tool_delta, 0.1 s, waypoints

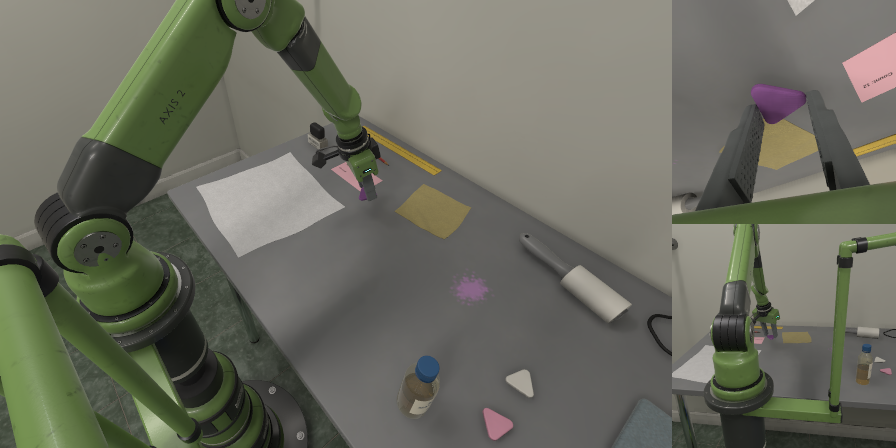R 75 529 624, 28 96 9, -31 0 95, 39. Camera 588, 0 71 70, 100 0 0

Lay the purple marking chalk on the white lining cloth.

R574542478503501509461
